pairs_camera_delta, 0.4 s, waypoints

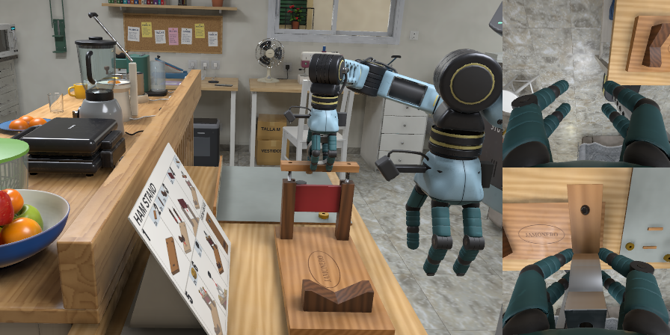R 163 -11 1136, -3 95 32, -1 -32 95, 27, tips 18 -22 130, 19 22 130, -19 22 130, -19 -22 130. L 238 109 616, -3 95 32, -2 -32 95, 46, tips 19 31 131, 19 -31 131, -19 -31 131, -19 31 131. Base. Camera 573, 3 -95 -32

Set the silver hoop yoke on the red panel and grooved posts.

R: position x=-1 y=+4 z=+1 grip=-15 thumb thumb_x=+0 thumb_y=+21 thumb_z=-8 index index_x=+0 index_y=-34 index_z=-18 middle middle_x=+0 middle_y=-34 middle_z=-18 ring ring_x=+0 ring_y=+34 ring_z=-17 | L: position x=+0 y=+0 z=+0 grip=-1 thumb thumb_x=+0 thumb_y=+0 thumb_z=+0 index index_x=+0 index_y=+0 index_z=+0 middle middle_x=+0 middle_y=+0 middle_z=+0 | base forward=+0 left=+0 turn_left=+0.0
